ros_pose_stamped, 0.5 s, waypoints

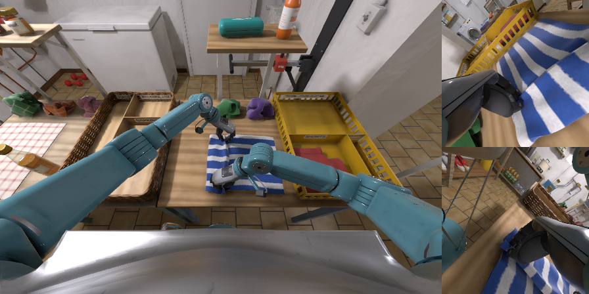R 307 -7 21, 0 0 -100, 0 100 0, 3, tips 16 39 123, 21 56 125, 4 57 125. L 529 -16 20, 0 8 -100, 0 100 8, 3, tips 16 -40 123, 21 -58 125, 4 -58 125. Base. Head 0 57. Camera 127 0 581, 54 0 -84, 0 -100 0
right_pose: {position: {x: 0.3074, y: -0.0067, z: 0.0206}, orientation: {x: 0.002, y: -1.000, z: -0.001, w: 0.000}}
right_gripper: {position: 0.0026}
right_thumb: {thumb_x: 0.0161, thumb_y: 0.0393, thumb_z: 0.1230}
right_index: {index_x: 0.0210, index_y: 0.0563, index_z: 0.1248}
right_middle: {middle_x: 0.0041, middle_y: 0.0574, middle_z: 0.1246}
left_pose: {position: {x: 0.5291, y: -0.0160, z: 0.0196}, orientation: {x: -0.002, y: 0.999, z: 0.038, w: 0.001}}
left_gripper: {position: 0.0026}
left_thumb: {thumb_x: 0.0161, thumb_y: -0.0402, thumb_z: 0.1228}
left_index: {index_x: 0.0205, index_y: -0.0578, index_z: 0.1248}
left_middle: {middle_x: 0.0037, middle_y: -0.0578, middle_z: 0.1247}
base: {forward: 0.0000, left: 0.0000, turn_left: 0.000}
head: {pan: 0.001, tilt: 1.000}

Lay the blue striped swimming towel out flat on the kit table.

right_pose: {position: {x: 0.3066, y: 0.0032, z: 0.0412}, orientation: {x: 0.002, y: -1.000, z: -0.024, w: 0.000}}
right_gripper: {position: 0.0000}
right_thumb: {thumb_x: 0.0172, thumb_y: 0.0505, thumb_z: 0.1188}
right_index: {index_x: 0.0200, index_y: 0.0472, index_z: 0.1218}
right_middle: {middle_x: 0.0042, middle_y: 0.0540, middle_z: 0.1234}
left_pose: {position: {x: 0.5304, y: -0.0048, z: 0.0406}, orientation: {x: -0.002, y: 1.000, z: 0.023, w: 0.001}}
left_gripper: {position: 0.0000}
left_thumb: {thumb_x: 0.0163, thumb_y: -0.0512, thumb_z: 0.1189}
left_index: {index_x: 0.0200, index_y: -0.0475, index_z: 0.1219}
left_middle: {middle_x: 0.0047, middle_y: -0.0538, middle_z: 0.1227}
base: {forward: 0.0000, left: -0.0002, turn_left: 0.000}
